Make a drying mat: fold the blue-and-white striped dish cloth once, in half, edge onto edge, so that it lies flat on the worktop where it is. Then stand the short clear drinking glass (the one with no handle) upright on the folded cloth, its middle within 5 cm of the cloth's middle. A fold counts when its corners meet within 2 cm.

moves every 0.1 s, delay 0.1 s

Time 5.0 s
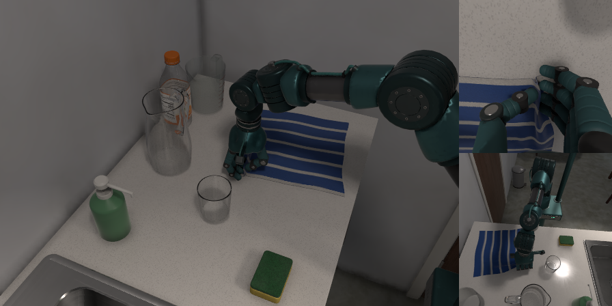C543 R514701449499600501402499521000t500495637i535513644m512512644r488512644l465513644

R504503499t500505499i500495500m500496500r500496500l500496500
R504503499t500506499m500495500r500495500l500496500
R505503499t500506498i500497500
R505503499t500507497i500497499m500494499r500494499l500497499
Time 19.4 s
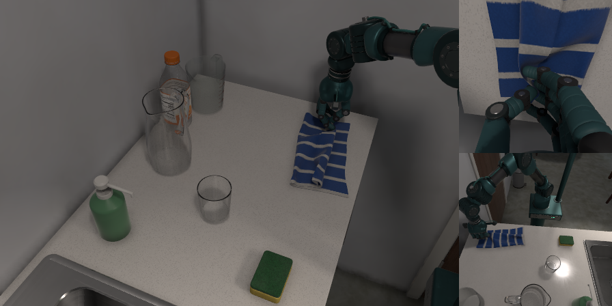C543 R576698496500600500402500519000t500493644i535492642m512505648r488505647l465491642

Rt500466502i500545505m500530500r500537500l500549504
Rt500465503i500536502m500535500r500534500l500539502
Rt500472501m500525499
Rt500480498i500514498m500514498r500512498l500513498
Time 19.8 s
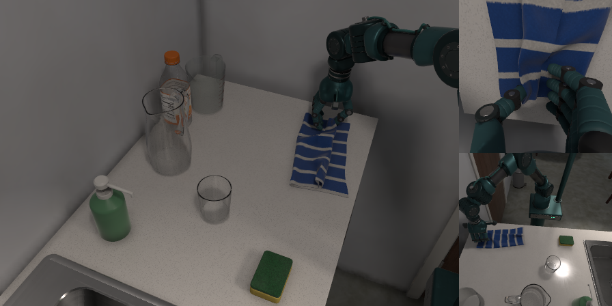C543 R576698496500600500402500519040t500473646i535530648m512530648r488533648l465531648

Rt500488499l500507499
hold
Rr500501500
Rm500501500
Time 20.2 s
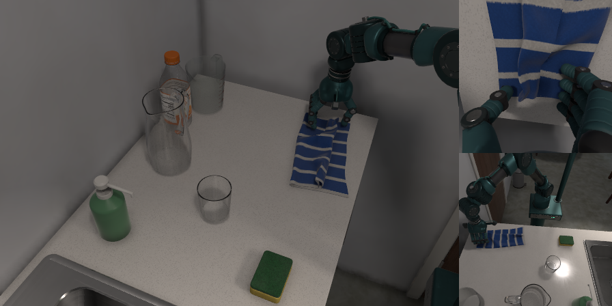C543 R576698496500600500402500519070t500456645i535543647m512543646r488544646l465543647

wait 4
R500496500
R500491500
R500485500
R499481499
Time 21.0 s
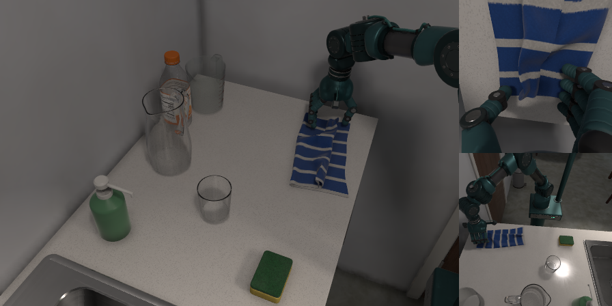C543 R576696496500600500402500519072t500454645i535544647m512544646r488544647l465544647

R496481490500500498500
R492485478499501496500
R489491470499501494500
R488494468498501493500
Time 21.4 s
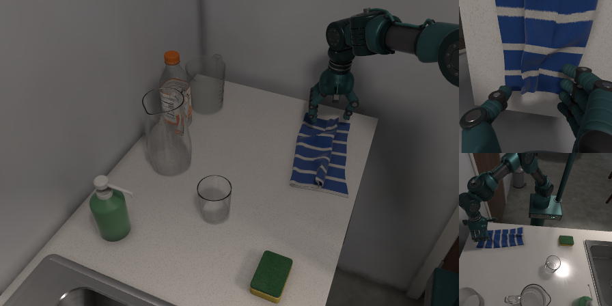C543 R575690493502600500402502519072t500454645i535544647m512544646r488544647l465544647

R487498467498501493500
R487500466498501493500
R487503466499501493500
R488506468499501494500
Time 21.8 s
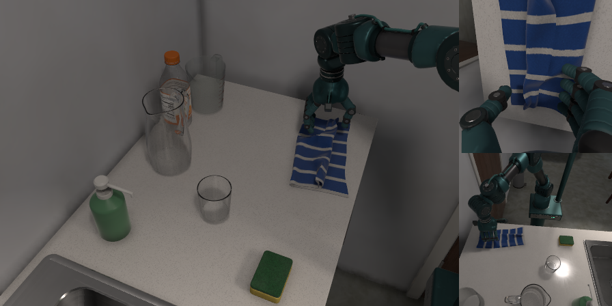C543 R570688480511599497403511521072t500454645i535544647m512544646r488544647l465544647

R489510470498501494500
R491513474498501495500
R493517483499500496500
R497518494
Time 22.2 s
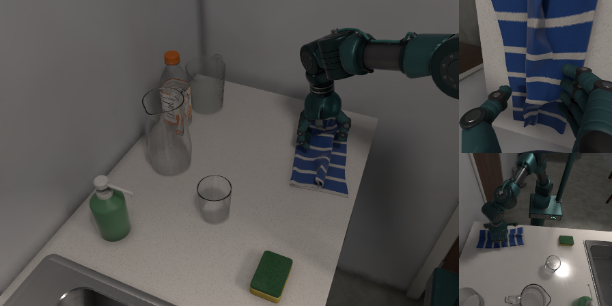C543 R566692468519598496404519522072t500454645i535544647m512544646r488544647l465544647

R500517499
R500513500
R500507500
hold
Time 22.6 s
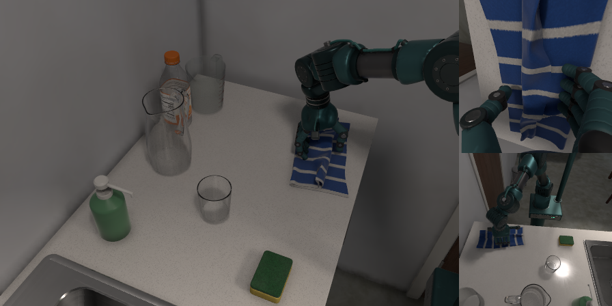C543 R566698466521598496405521521072t500454645i535544647m512544646r488544647l465544647

hold
R506503497500501500500i500501500r500501500
R511503494499502500500l500502500
R519502490499503499500i500501500
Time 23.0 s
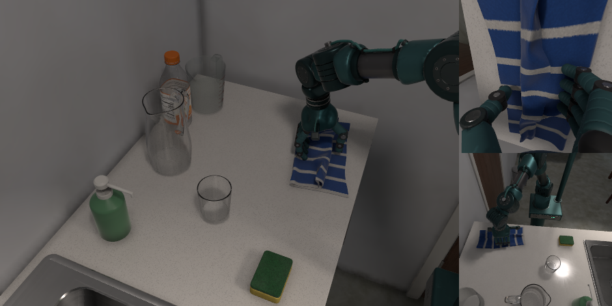C543 R566698466520598496404520522071t500454645i535544646m512544646r488544646l465544647

R523502488499504499500
R528502485500505499500i500501501m500501501
R531502483500505499500
R533502482499505499500
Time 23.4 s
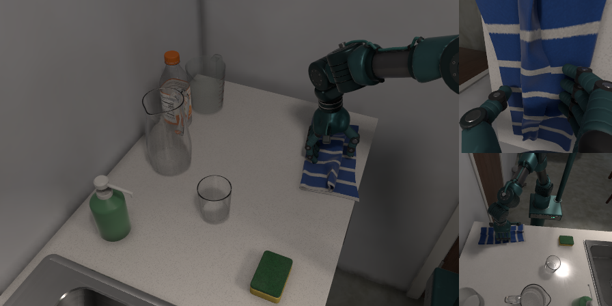C543 R574698462519598495405519526072t500454645i535545646m512545646r488545646l465545646

R534503483499505499500l500499500
R533503483499505498500m500499500
R532503483499505498500i500499500
R527503485499505498500m500498500l500499500
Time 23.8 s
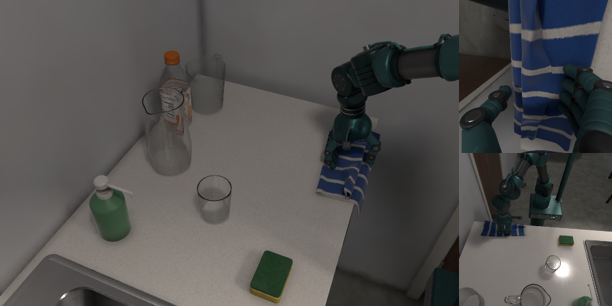C543 R586698455518598494407519532073t500454645i535546647m512546647r488545646l465545646

R523503488500504498500i500498500
R517503490500503498500
R514502492l500499500
R509502495r500499500
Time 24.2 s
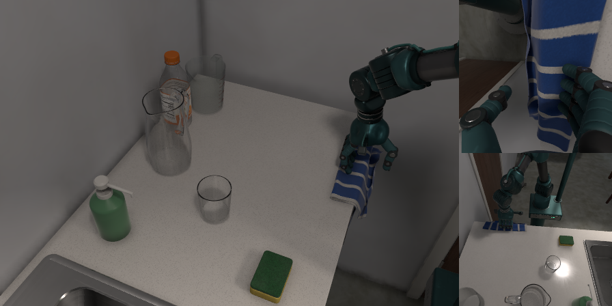C543 R595698451518598493409519537072t500454645i535544647m512545647r488545646l465545646

hold
Rl500499500
Rl500499501
Rr500500501
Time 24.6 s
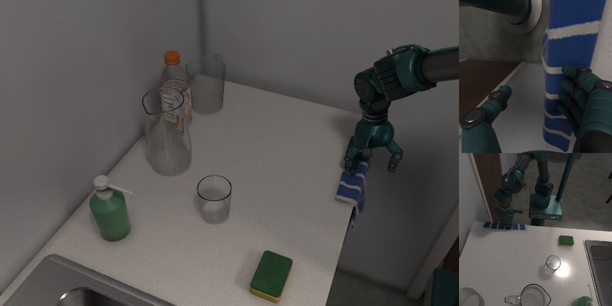C543 R597698449518598492410520538072t500454645i535544647m512544647r488544646l465544646

hold
hold
hold
Ri500501500
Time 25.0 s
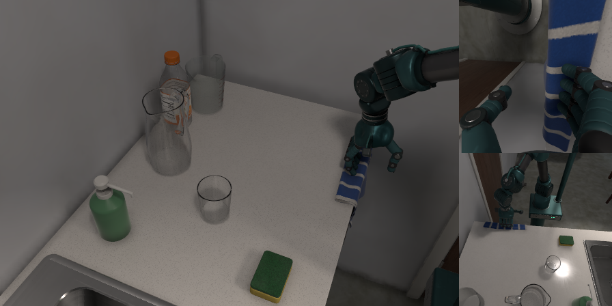C543 R597698449518598492410520538072t500454645i535544647m512544647r488544647l465544647

R501503500
hold
hold
R501503500499501499500
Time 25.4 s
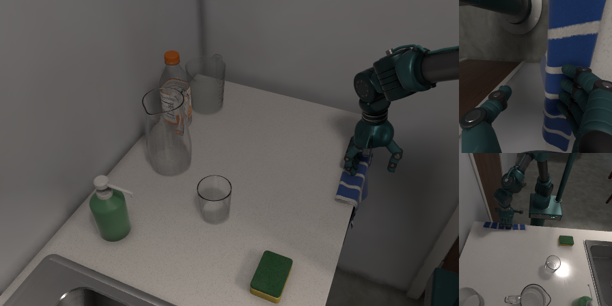C543 R597698450518598493410520538072t500454645i535544647m512544647r488544647l465544647

hold
Rr500500499l500501499
hold
hold
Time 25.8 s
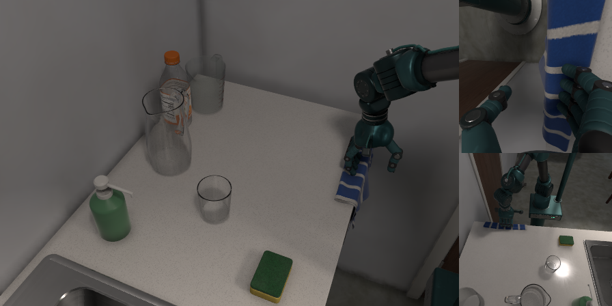C543 R597698450518598492410520538071t500454645i535544647m512544647r488544647l465544647

Rr500501500l500501500
hold
Ri500502501l500501501
Rm500501501
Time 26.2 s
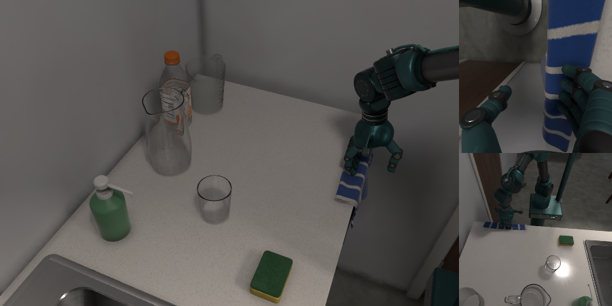C543 R597698450518598492410520538072t500454645i535544646m512544647r488544646l465544646

Rr500501501
Ri500502500m500501500
hold
hold
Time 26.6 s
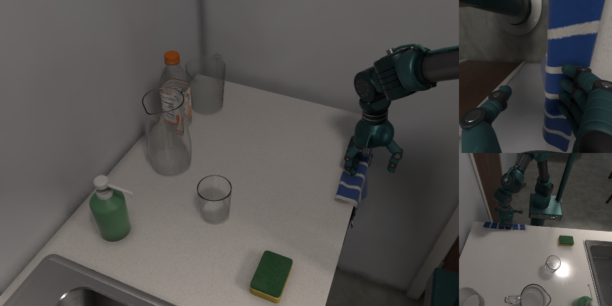C543 R597698450518598492410520538072t500454645i535544647m512544647r488544647l465544647

hold
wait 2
R495503502
R489503505l500501500
R481503508r500501500
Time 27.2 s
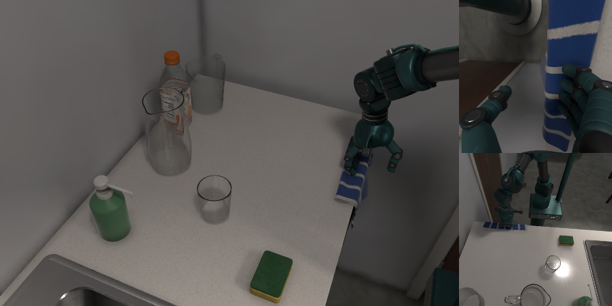C543 R596698450518598492410520538072t500454645i535544647m512544647r488544647l465544647

R476503511l500502500
R469503513
R465503516l500503500
R463503516i500503500m500502500
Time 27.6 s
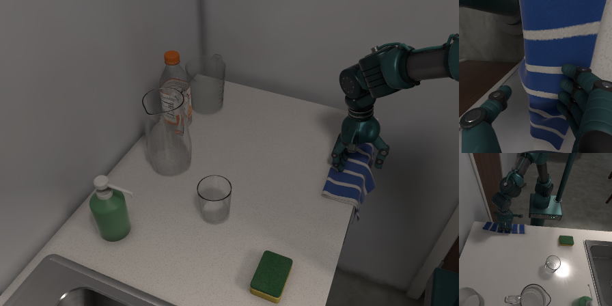C543 R588698453519598492410520538071t500454645i535544647m512544647r488543647l465543647

R462503517r500503499
R462503516l500503500
R463503516l500503500
R466503515r500502500
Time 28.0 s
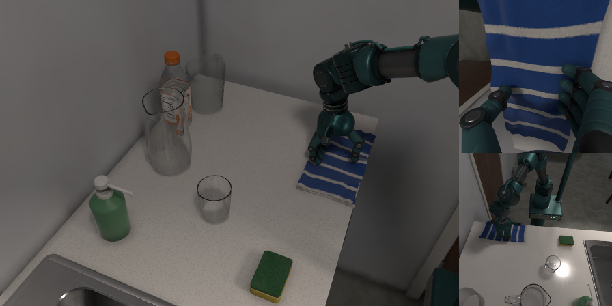C543 R573698460519598492410520539072t500454645i535544646m512544646r488544646l465544647

R469503513r500500501l500503500
R475503510
R482503508
R494503503
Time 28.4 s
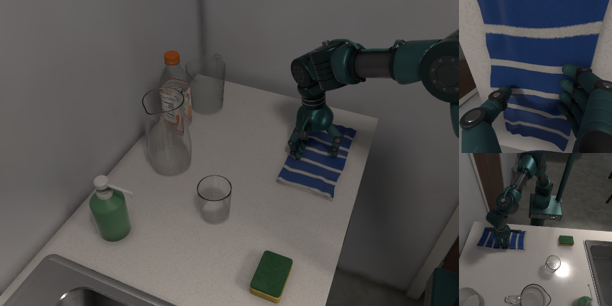C543 R561698465519598492410520538072t500454645i535544646m512544646r488544646l465544646

R504503498
R510503496
R511502495
R508499497
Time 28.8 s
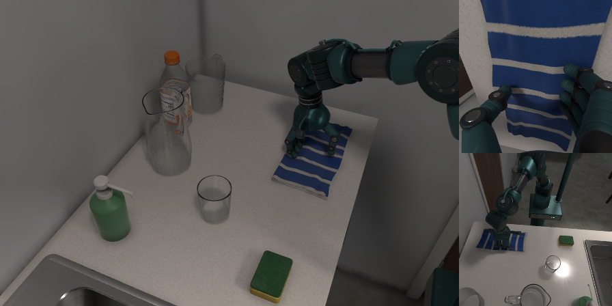C543 R561698465518598492410520538073t500454645i535546646m512545646r488545647l465546646

R504493498500500500500
R501484499501500503500i500499500r500499500l500499500
R501478499503500506500i500498500m500499500l500498500
R501483500
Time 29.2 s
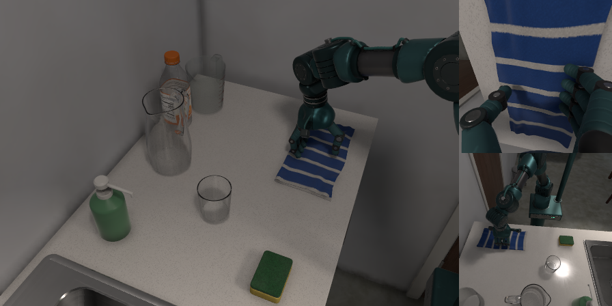C543 R563696464517598493410519539073t500454645i535547647m512546646r488545647l465547646

Ri500498500l500498500
Rm500499500
hold
hold
R494492495501500504500t500495499i500504500m500503500r500504500l500504500
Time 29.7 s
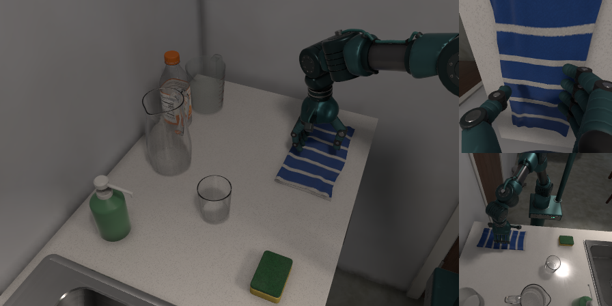C543 R563691464513599495409514539072t500454645i535545647m512545646r488545647l465545646

R487484490503500507500t500492499i500507500m500507500r500507500l500507500
R479474484504500509500t500489500i500510500m500510500r500510500l500510500
R472471479504500509500t500487500i500511500m500512500r500511500l500511500
R466470475503500507500t500488500i500510500m500510500r500510500l500510500
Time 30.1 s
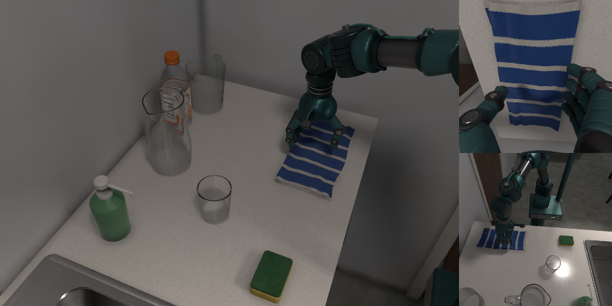C543 R557685460505600498408505539087t500447645i535552647m512552647r488552647l465552647

R462473472
R460476471
R459477470
R457481469
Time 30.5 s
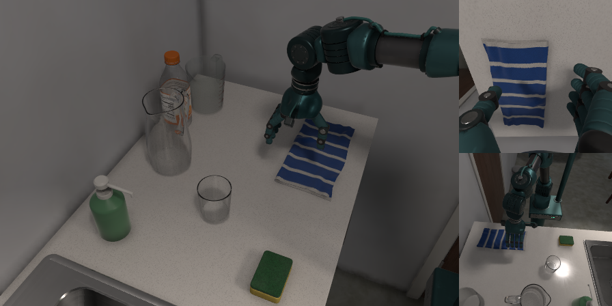C543 R542674449500600501408500539103t500439645i535560647m512560647r488560647l465560647

R457485469
R456491468
R455495467
R455499467
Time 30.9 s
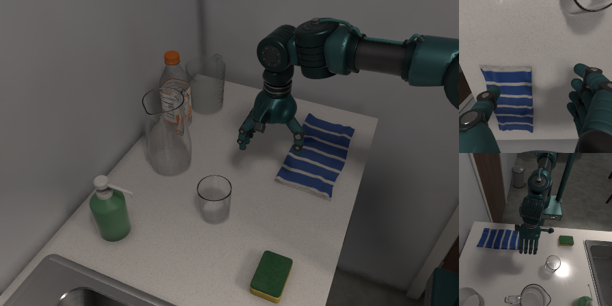C543 R525668436500600500408500539105t500437645i535560647m512560647r488560647l465560647

R454501467
R456503468
R456505469
R461506472
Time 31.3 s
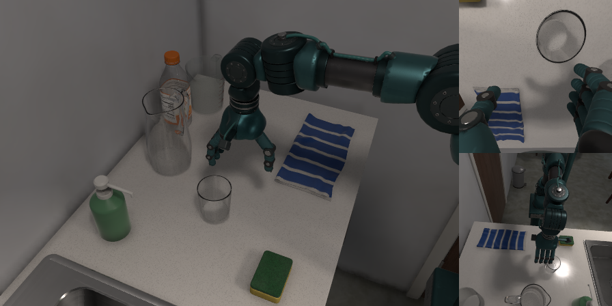C543 R508669423500600500408500539105t500437645i535560647m512560647r488560647l465560647

R467507476
R475507482
R481506486
R489504492
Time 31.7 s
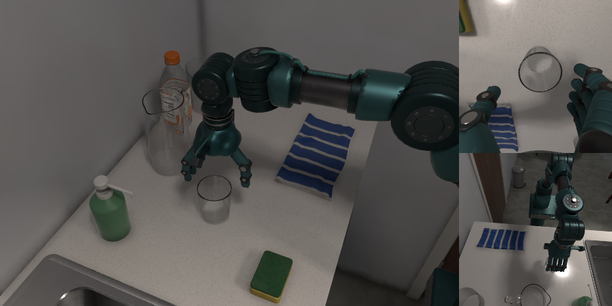C543 R496672414500600500408500539105t500437645i535560647m512560647r488560647l465560647

hold
hold
R500500500
hold
R500504500
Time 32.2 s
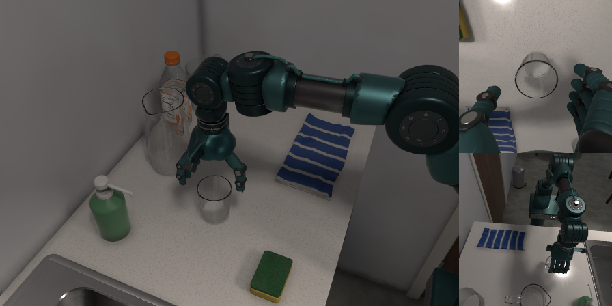C543 R494672413500600500408500539105t500437645i535560647m512560647r488560647l465560647

R500512501
R500520501
R501526501
R501528500
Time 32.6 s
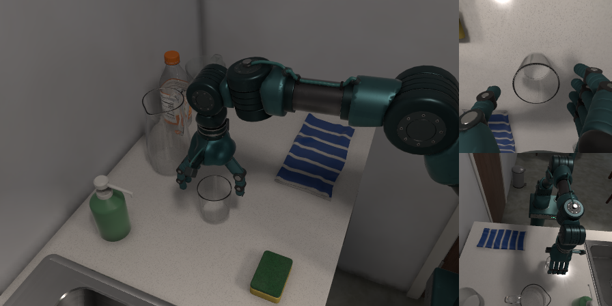C543 R494677413500600500408500539105t500437645i535560647m512560647r488560647l465560647

R500526501
R500521501
R500517501
R500512500
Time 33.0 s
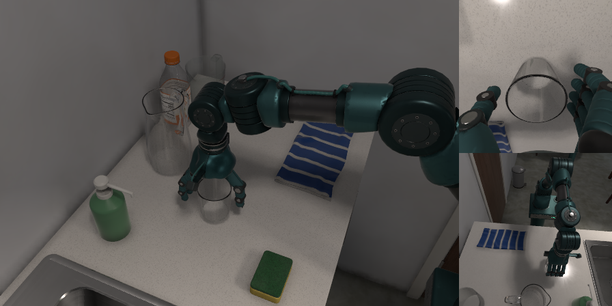C543 R494687413500600500408500539105t500437645i535560647m512560647r488560647l465560647

hold
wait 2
Rt500503500i500499500m500499500r500499500l500498500
Rt500506500i500495500m500495500r500496500l500495500
Rt500509500i500492500m500492500r500492500l500492500
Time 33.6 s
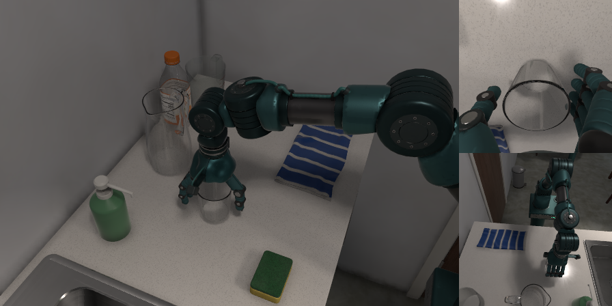C543 R494689413500600500408500539103t500438645i535560647m512560647r488560647l465559647

Rt500511500i500490500m500489500r500490500l500490500
Ri500489500m500489500r500489500l500489500
Rt500507500i500488500m500489500r500489500l500488500
Rt500506500i500488500m500489500r500489500l500488500
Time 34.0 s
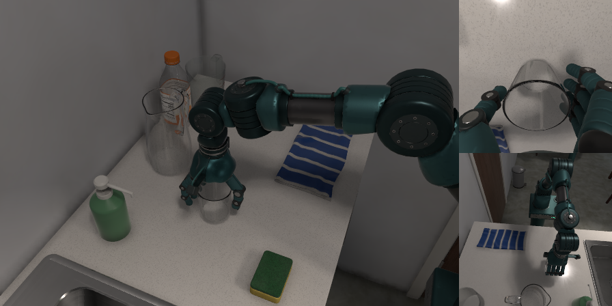C543 R494689413500600500408500539082t500447645i535548647m512548647r488548647l465548647

Rt500506500i500495500m500495500r500495500l500495500
Rt500508500i500495500m500501500r500501500l500495500
Rt500509500
Rt500501500i500499500m500498500r500498500l500499500
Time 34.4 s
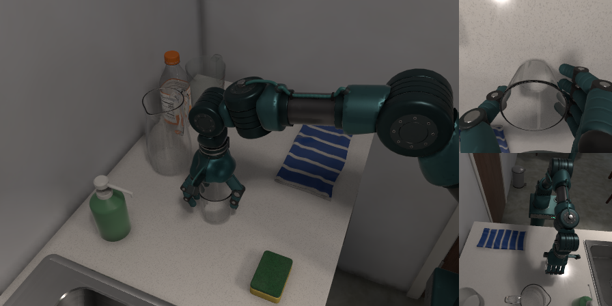C543 R494689413500600500408500539072t500452645i535540647m512542647r488543647l465539647

Rt500505500i500498500m500494500r500494500l500497500
Rt500511499i500495499m500491499r500491499l500495499
Rt500513499
Rt500516498i500493499m500489499r500489499l500493499
Rt500516498i500494500r500488499
